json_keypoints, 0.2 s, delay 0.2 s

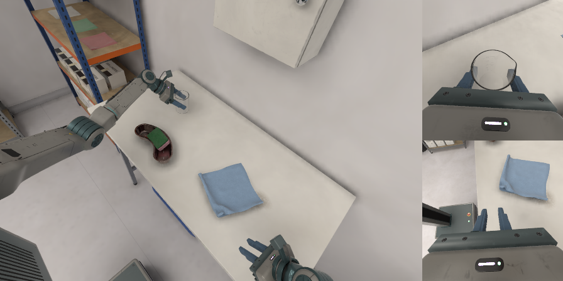R 533 -201 126, 3 71 -71, 100 -5 0, 24. L 833 456 80, 60 -51 -62, -64 -77 0, 69. Camera 312 -197 793, 49 41 -77, 71 -70 8
{"right": {"points": [528.9, -285.8, 211.4, 511.0, -200.1, 126.5, 554.9, -202.3, 126.4]}, "left": {"points": [760.5, 516.4, 153.8, 803.9, 421.3, 79.8, 861.5, 489.8, 79.7]}}

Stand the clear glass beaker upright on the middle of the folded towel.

{"right": {"points": [528.6, -286.1, 211.3, 510.7, -200.2, 126.5, 554.6, -202.5, 126.4]}, "left": {"points": [760.9, 516.6, 168.0, 805.8, 423.2, 94.1, 860.4, 487.9, 94.0]}}
